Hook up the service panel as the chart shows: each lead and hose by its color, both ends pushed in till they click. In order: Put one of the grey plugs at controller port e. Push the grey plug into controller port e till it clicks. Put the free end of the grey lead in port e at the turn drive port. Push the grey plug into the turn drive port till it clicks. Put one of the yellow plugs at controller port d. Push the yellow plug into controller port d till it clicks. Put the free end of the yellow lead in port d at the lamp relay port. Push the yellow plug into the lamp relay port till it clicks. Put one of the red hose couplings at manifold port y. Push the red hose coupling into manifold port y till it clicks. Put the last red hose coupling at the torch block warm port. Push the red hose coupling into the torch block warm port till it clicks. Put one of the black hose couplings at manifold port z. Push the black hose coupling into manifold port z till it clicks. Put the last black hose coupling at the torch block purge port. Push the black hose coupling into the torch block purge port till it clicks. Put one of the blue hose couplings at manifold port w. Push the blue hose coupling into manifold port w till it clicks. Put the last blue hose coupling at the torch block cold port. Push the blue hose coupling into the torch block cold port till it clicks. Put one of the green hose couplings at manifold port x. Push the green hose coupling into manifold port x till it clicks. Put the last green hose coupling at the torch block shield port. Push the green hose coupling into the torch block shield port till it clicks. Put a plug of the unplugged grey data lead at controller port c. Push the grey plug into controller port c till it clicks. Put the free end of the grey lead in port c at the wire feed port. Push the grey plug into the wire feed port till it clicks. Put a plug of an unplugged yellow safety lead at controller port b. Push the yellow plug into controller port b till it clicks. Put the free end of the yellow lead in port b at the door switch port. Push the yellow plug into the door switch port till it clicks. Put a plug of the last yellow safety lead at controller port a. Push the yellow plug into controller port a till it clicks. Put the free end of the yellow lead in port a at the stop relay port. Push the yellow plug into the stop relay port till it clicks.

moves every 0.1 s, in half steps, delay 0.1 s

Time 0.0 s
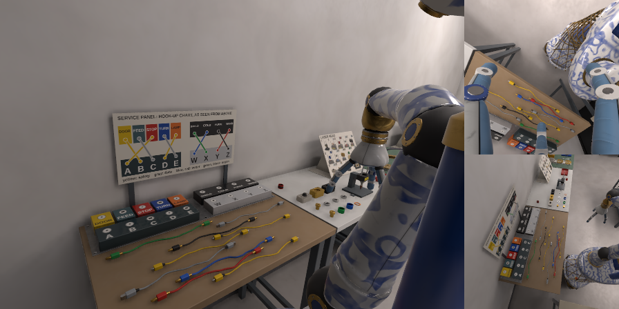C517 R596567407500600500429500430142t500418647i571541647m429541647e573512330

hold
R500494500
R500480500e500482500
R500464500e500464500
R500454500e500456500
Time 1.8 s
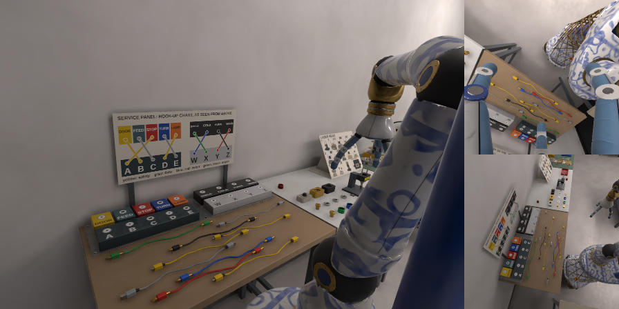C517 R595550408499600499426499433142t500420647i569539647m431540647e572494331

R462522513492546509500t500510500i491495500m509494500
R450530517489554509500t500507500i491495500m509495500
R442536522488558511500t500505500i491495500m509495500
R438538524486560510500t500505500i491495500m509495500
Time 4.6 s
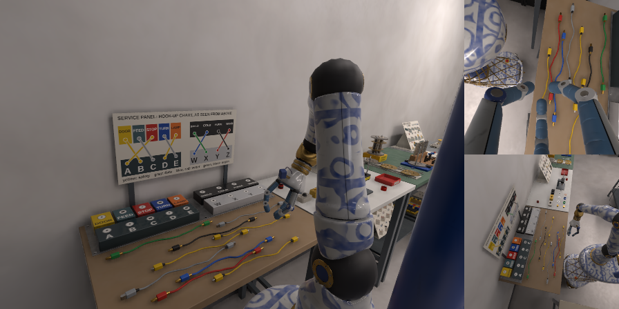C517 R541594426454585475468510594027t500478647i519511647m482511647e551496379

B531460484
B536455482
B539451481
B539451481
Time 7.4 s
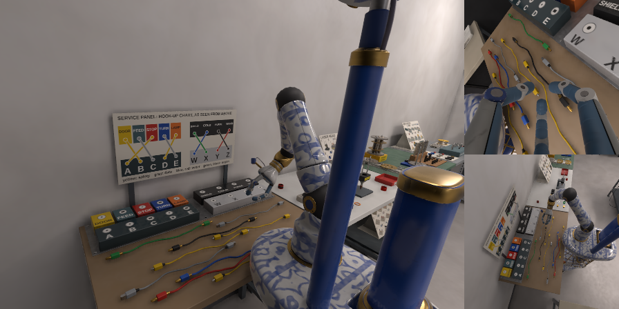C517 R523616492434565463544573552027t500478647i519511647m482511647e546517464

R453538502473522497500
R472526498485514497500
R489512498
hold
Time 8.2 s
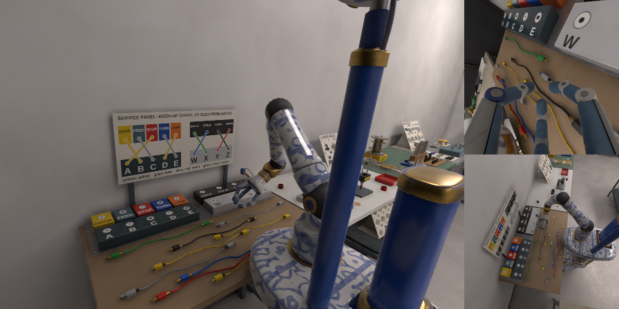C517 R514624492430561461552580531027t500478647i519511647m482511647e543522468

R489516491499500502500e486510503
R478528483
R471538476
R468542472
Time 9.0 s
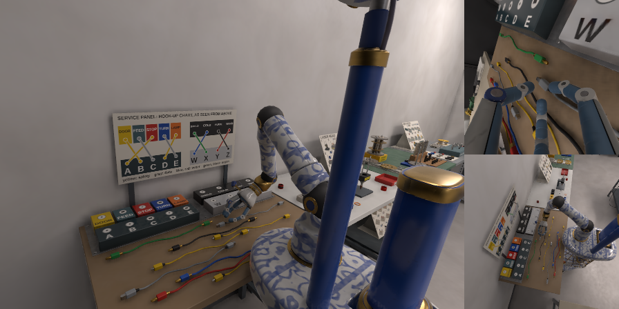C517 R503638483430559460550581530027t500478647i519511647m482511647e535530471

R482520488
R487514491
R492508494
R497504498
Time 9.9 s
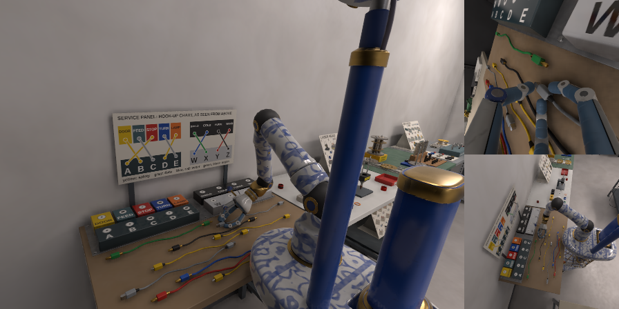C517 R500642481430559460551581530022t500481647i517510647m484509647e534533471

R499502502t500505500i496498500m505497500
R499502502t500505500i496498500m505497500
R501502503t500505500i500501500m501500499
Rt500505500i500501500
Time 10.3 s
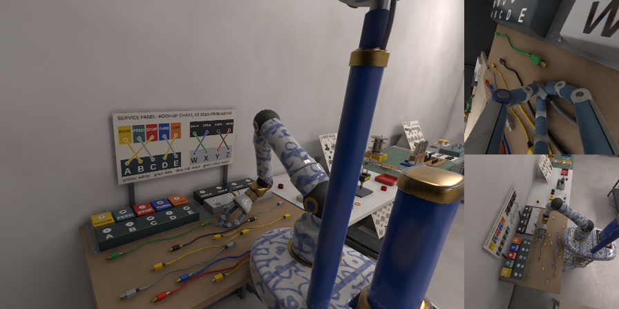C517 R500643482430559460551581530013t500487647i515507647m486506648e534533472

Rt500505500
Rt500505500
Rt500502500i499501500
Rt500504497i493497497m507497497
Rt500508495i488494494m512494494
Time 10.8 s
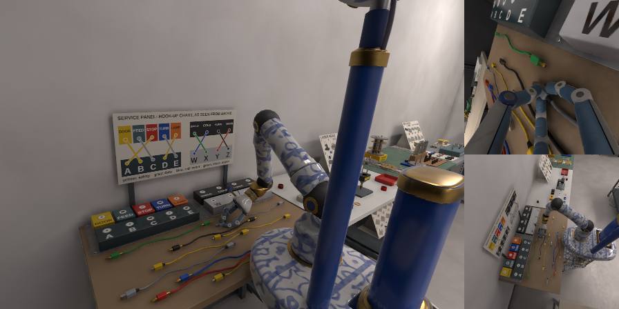C517 R500643482430559460550581530011t500491647i514507647m486507647e534533472

R500500500t500511493i485492491m516492491
R501490498501500498500m515493492
R501478498503500495500t500509495i486493492
R497464491507500490500i486494493
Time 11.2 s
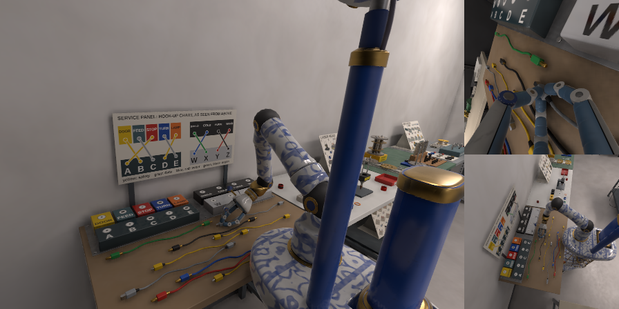C517 R500641482431561461552580531007t500494645i513506646m487506646e534530470

R486454478511500483500
R463452454521500473500t500507497
R444456429526500465500e474408362
R428462406531500458500
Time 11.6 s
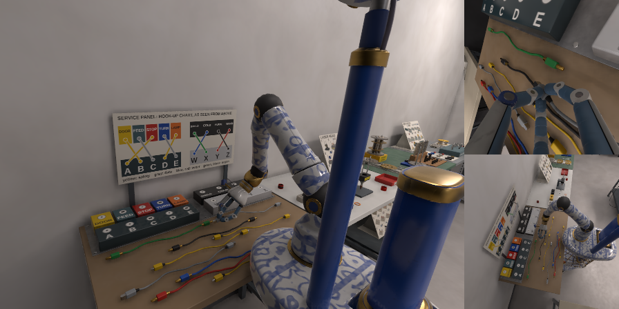C517 R495632475441574469563567539007t500494645i513506646m487506646e532518457

R421466399534500453500t500505497i485494492m516494492
R419468412535498451500
R418468438536498454500i485495492m516495492
R420472490537500455500
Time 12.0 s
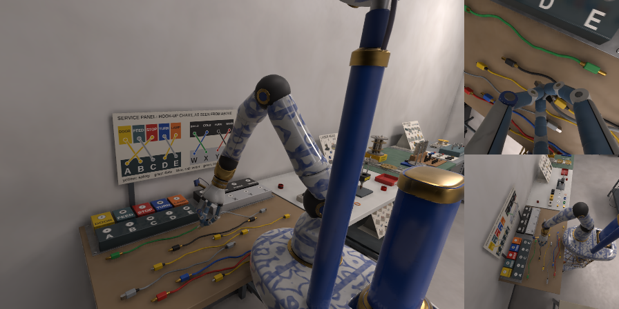C517 R477625455475596492581526552006t500495645i513506646m487505646e526504418

R427474540538500453500i484495492
R436476585538500451500e392592438
R441478610537500448500
R443484614536500450500i484496492m516496491
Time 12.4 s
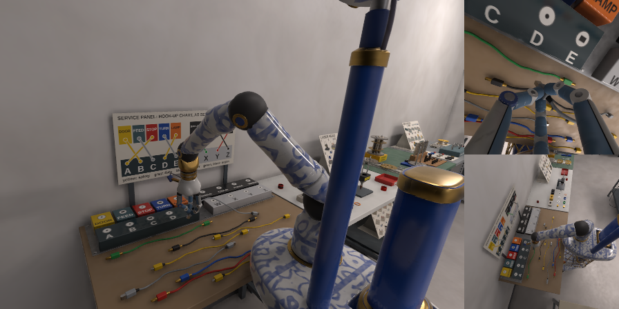C517 R464619471510598518582481553006t500495644i513506646m487505646e506522405

R449494608534500456500
R464510587529500464500t500504498
R479522560522500471500
R492528533512500482500
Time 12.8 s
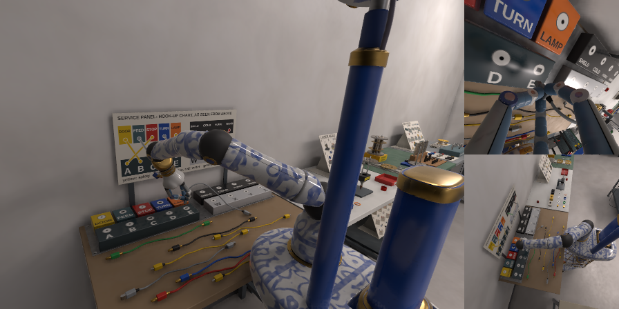C517 R456619490537585537573449546006t500495645i513506646m487505646e491546413

R501526513506500492500m517497492
R503514502
hold
hold
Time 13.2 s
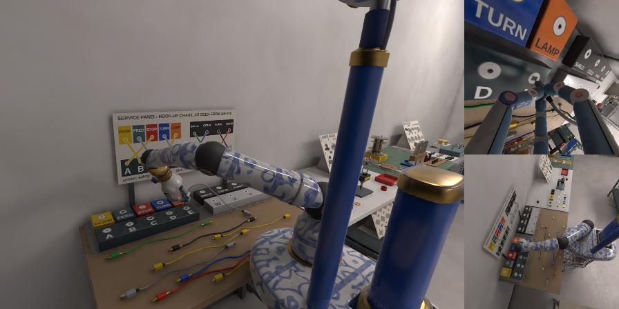C517 R456623491540583539571445544006t500495644i513506646m487506646e490550414

Rt500503498
hold
hold
R501498503t500503499i483496492m517497491
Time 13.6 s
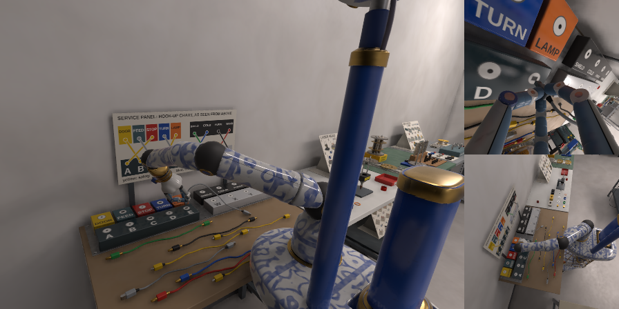C517 R456623491540583539571445544006t500495644i513506646m487506646e490550414

hold
R502500501
Ri483496491
hold
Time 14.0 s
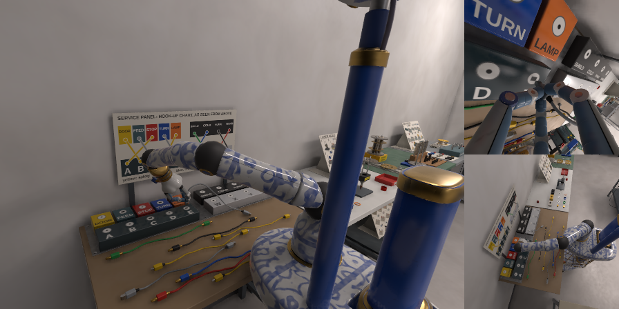C517 R456623491540583539571445544006t500495645i513506646m487506646e490550415

Rt500502499
Rm518497491
Ri483497491
hold
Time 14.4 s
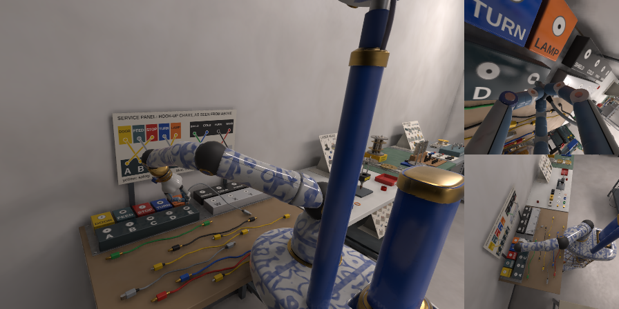C517 R456623491540583539571445544006t500495645i513506646m487506646e490550415

hold
hold
Rt500501499
hold
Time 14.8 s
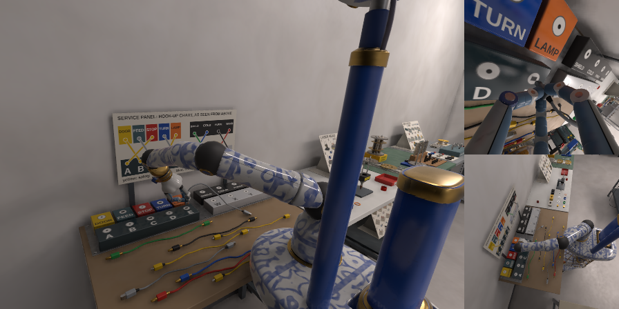C517 R456623491540583539571445544006t500495645i513506646m487506646e490550415

hold
hold
Rt500501500
hold
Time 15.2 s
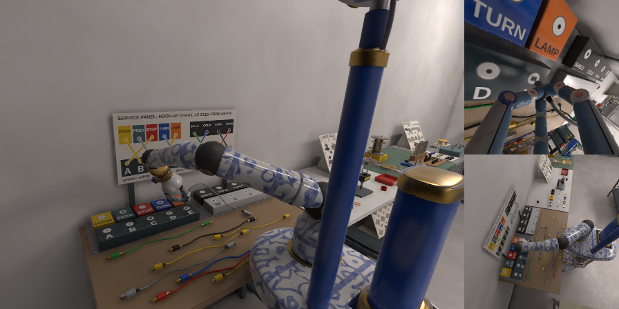C517 R456623491540583539571445544006t500495645i513506646m487506646e490550415

hold
hold
hold
hold
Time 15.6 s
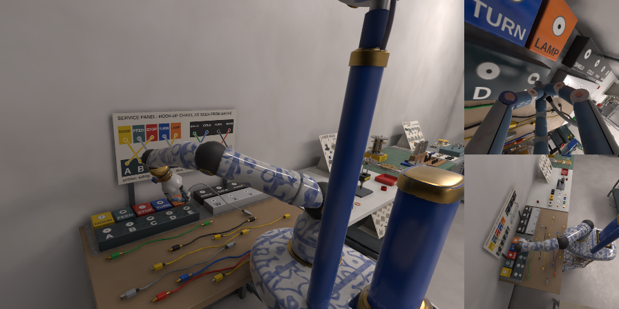C517 R456623491540583539571445544006t500495645i513506646m487506646e490550415

R501508503493498496500
R502518504487496491500
R502518504489496495500
R502514501i482497491
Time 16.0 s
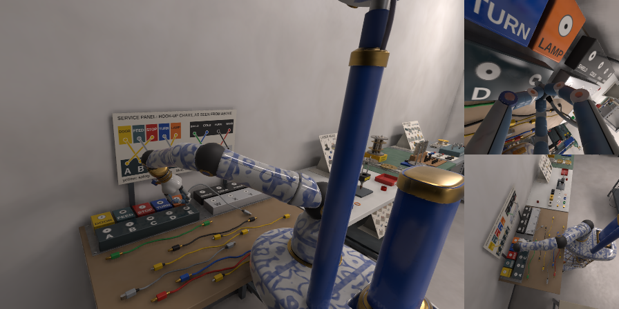C517 R456626492542584535568446549006t500495645i513506646m487506646e489553419

R501510498
R500510500
R500510500
R500512500
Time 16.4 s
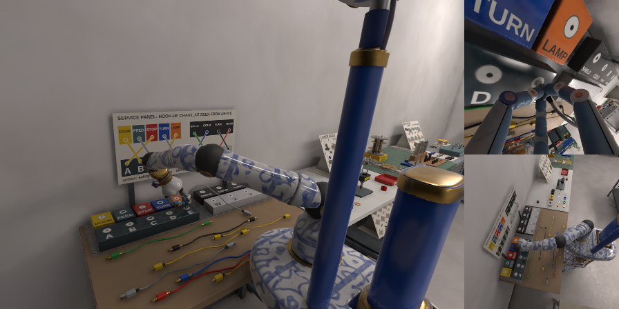C517 R456628492542584535568446549006t500495645i513507646m487506646e489554419

R502510501
hold
hold
hold
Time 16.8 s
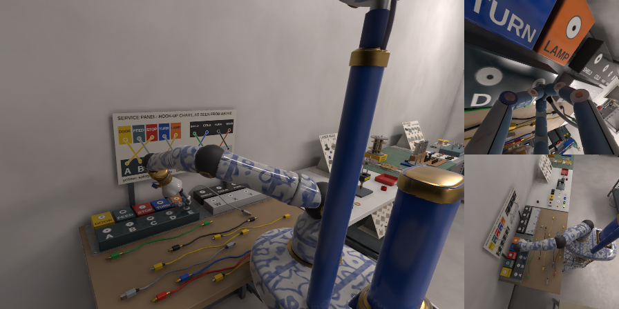C517 R456628492542584535568446549006t500495645i512507646m487506646e489554419

R502502501i491498496m510498496
R502498501i499500500m501500500
R503494502493500507500t500499500i501500500m499500500
R505488503487502513500t500498500i501501500m499501500
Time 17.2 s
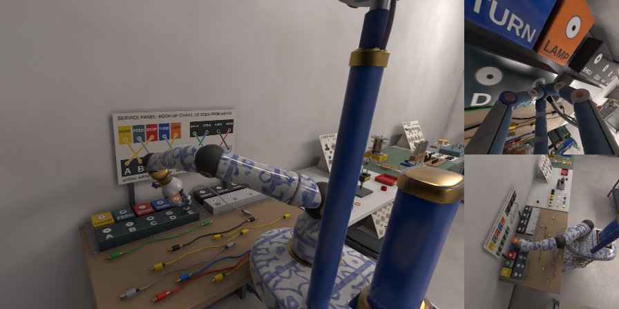C517 R456628492540586533569448551008t500495645i514507646m486506647e490552419

R506484506483502518500t500497500i501501499m499501499
R506484506482500519500t500497500i502502500m498502500
R508486506481502521500t500490501i505504500m495504500
R510486507482502519500t500490501i504503500m496504500
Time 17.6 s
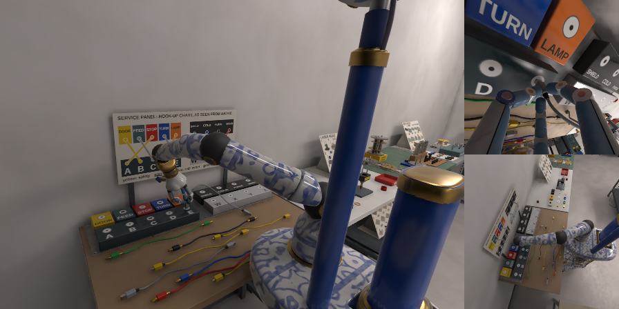C517 R457625493528594521576465555016t500489645i517509646m483508646e494543423

R506490506489502512500t500492501i501501500m499502500
Ri498499501m502500501
hold
Rm502499500
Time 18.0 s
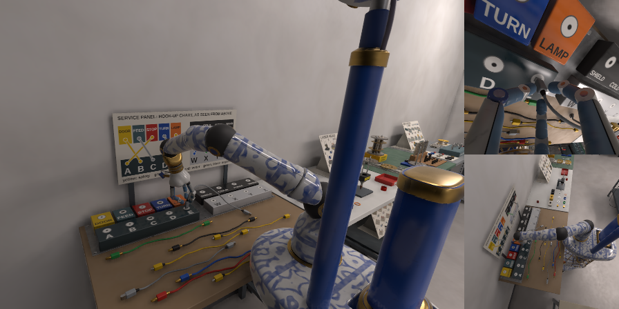C517 R458624493523596516578472556023t500481646i517510647m482510647e496540425

hold
Rt500504500i495497499m505497499
Ri495497500
Rt500504500i495498500m505497500
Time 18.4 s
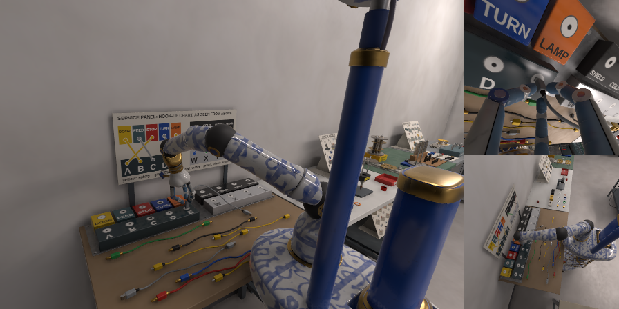C517 R458624493523596516578472556015t500484646i513507647m486508646e496540425

Rt500504500i496498500m504498500
Rt500504500i495497500m504498500
Rt500504500i495497500m505497500
Rt500504500i500500499m500500499
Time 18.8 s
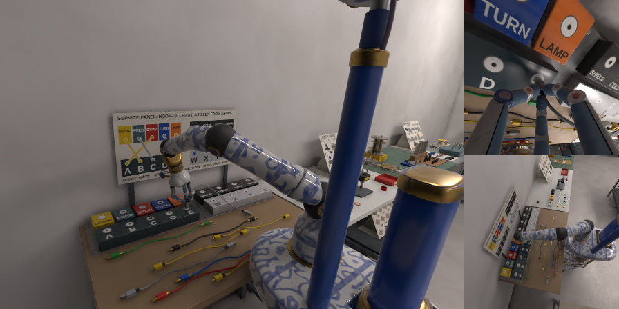C517 R458624493523596516578472556007t500489646i510506648m489506647e496540425

Rt500504500i500500499m500500499
Rt500500499i496498498m504498498
Rt500504497i490494495m510494495
R501504498
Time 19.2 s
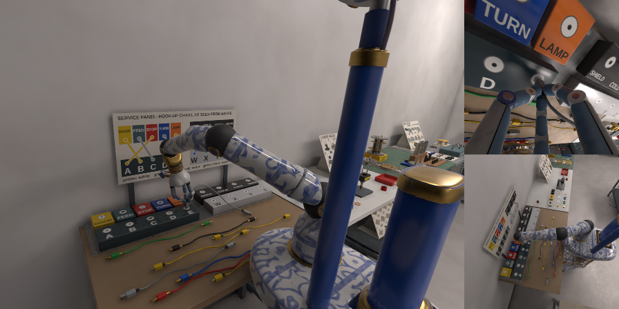C517 R458624493523596516578472556005t500491646i510505647m490505647e496540425

R499512497m509495496
R498518496
R498524496
R495526497
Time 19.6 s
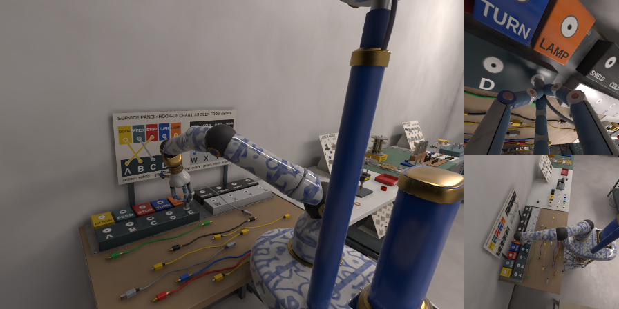C517 R458626493523596517578472556003t500494644i510505647m490505647e495541425

R495520497
R495520497
R494522494
hold
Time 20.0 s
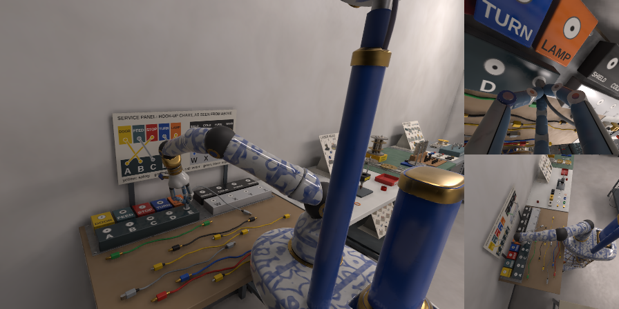C517 R457626493523596518578471556003t500495644i510506647m490507647e495541425

hold
R498522496
hold
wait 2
R497502501500500500500
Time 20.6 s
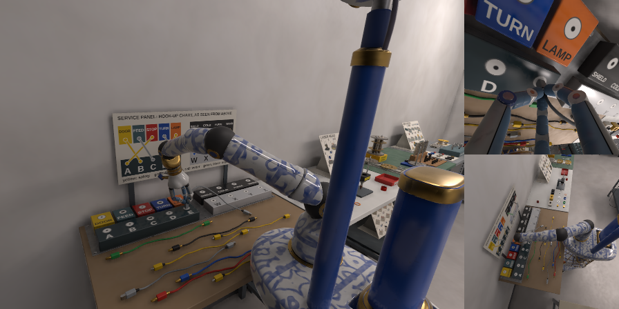C517 R457626493523596518578471556004t500495644i510507647m490507647e495541425

hold
hold
hold
hold
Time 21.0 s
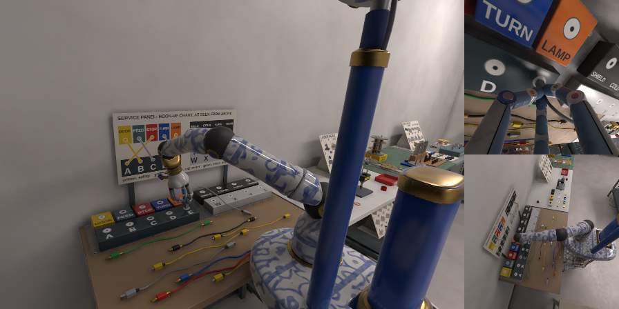C517 R457626493524595518577470556002t500495644i509504647m490505647e495541425

hold
hold
R498502499i491496496m508495496
R498500499t500494502i497499498m503499498
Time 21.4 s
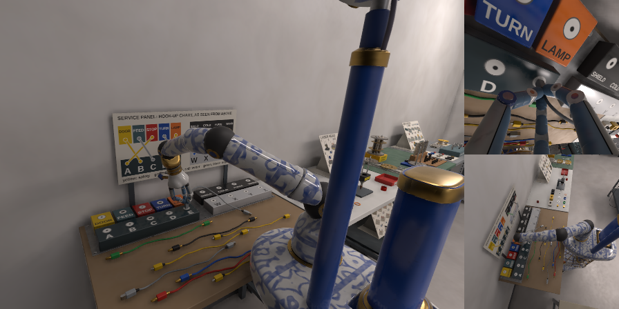C517 R457626493524596518577470556002t500495644i509504647m490505647e495541425

Rt500486502i506504499m494504499
R498498499t500484502i511507499m490506499
R498496499t500488501i511507500m490506500
R498492499i507505501m494504501
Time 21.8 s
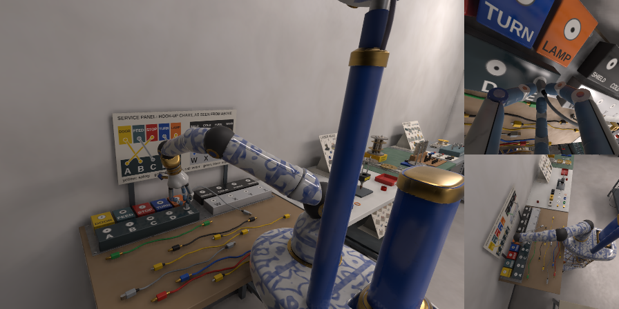C517 R456625493523596518578471556026t500478646i518510646m482510646e495541425

R495484497498496499500i503502501
R489472491498492496500
R488458485497484493500
R492450483494474491500
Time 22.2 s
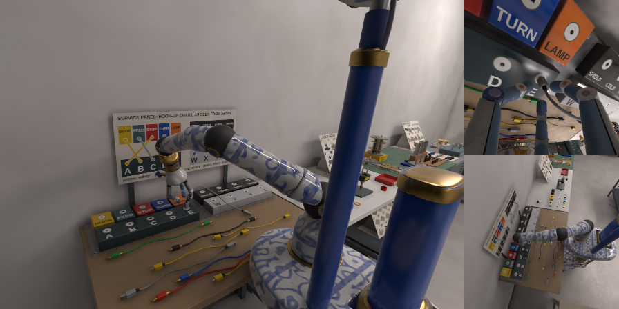C517 R455621491524595518574470560031t500476646i521512647m480512647e495540425

R510462485490462486500
R531480489488452482500
R547496495484446480500
R556504499483444479500
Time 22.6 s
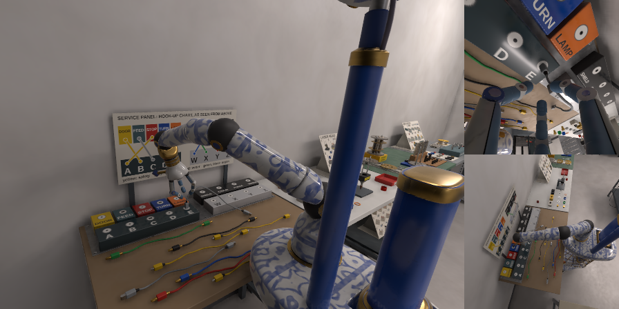C517 R460614488529594519543469585031t500476646i521512647m480512647e498533422

R560506499481442478500
R559506498479444477500
R559506498478444476500
R559508498478442476500
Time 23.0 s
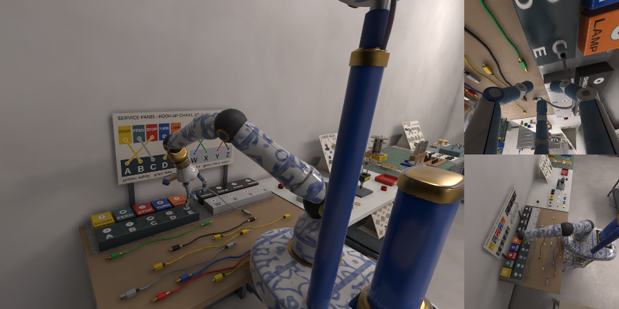C517 R474615488537591519499480598031t500476646i521512647m480512647e503527423

R559508498477442477500
R559506498477446477500
R559506506475446476500
R557508509473446475500
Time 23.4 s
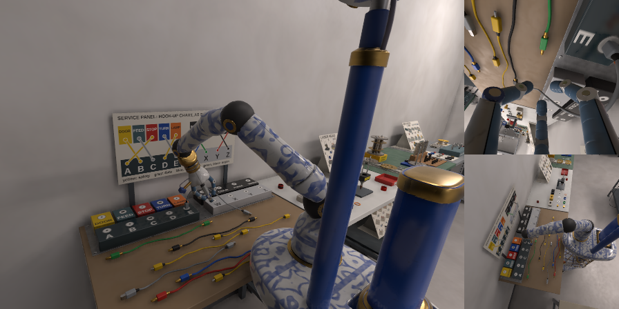C517 R487617488544588520456501590031t500476646i521512647m480512647e507522424

R552510516472446477500
R550510522472446477500
R551510524471448476500e507500522
R550510526470448477500e506502523
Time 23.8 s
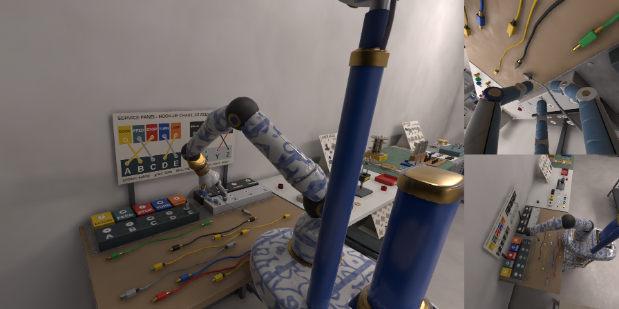C517 R498619492550584521427529561031t500476646i521512647m480512647e510520429

R550512529470448477500
R550512526470450477500
R545520523471456478500
R540526519473462482500
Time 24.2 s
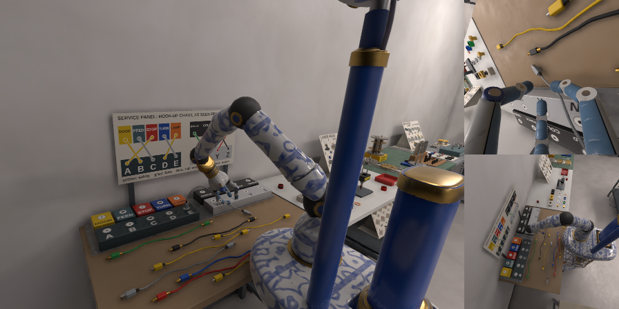C517 R509622498556580522417552522031t500476646i521512647m480512647e512521435

R529528514482474488500
R517524507490486493500
R508512503498494496500
hold
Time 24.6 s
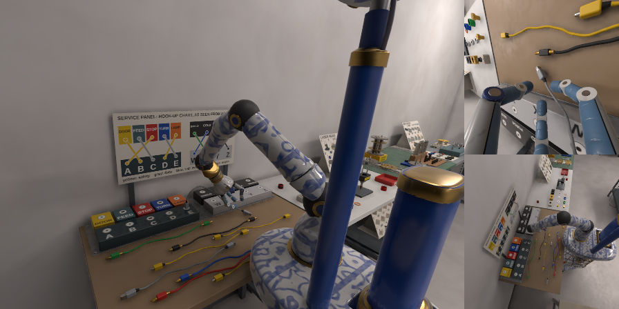C517 R513627500558578522419559506031t500476646i521512647m480512647e511523438

R501500498500500500500
R500500500
hold
R502500501
R509504501
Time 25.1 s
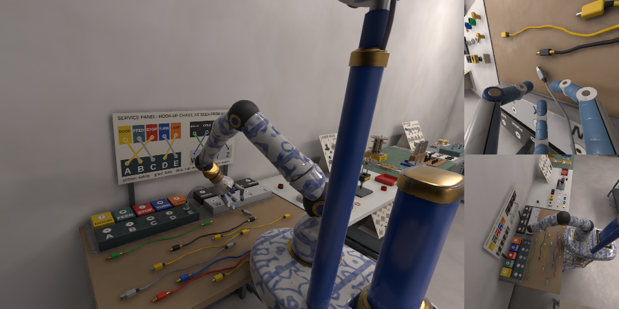C517 R514627500558578522419559506031t500476646i521512647m480512647e511523438

R519512503502498501500
R532522509502496504500
R540528512504496505500
R537532513
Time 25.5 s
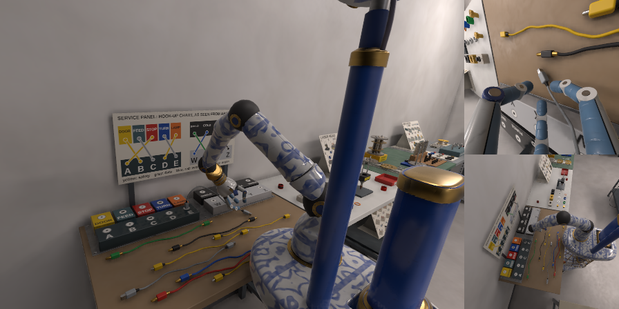C517 R519631502557579524418557505031t500476646i521512647m480512647e512523439

R528532509502498501500
R519530508
R510526507502500501500
R506520506
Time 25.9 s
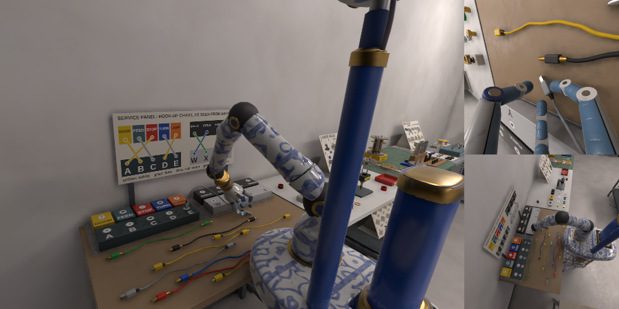C517 R524638504556579526418557505031t500476646i521512647m480512647e510526441

R502512504
R501506503
hold
hold
